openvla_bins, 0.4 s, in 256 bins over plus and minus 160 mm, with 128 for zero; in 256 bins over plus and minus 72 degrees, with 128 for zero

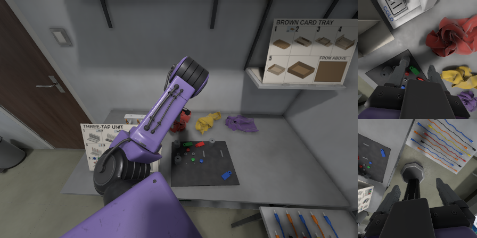R 371 208 203, 0 70 71, 60 57 -56, 94. L -27 26 842, 0 70 71, 62 -56 55, 59. Base. Head 53 45. Camera 783, 0 -70 -71

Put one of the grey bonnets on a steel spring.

128 128 128 128 128 128 255 139 195 134 128 108 109 159 128 128 128 128 128
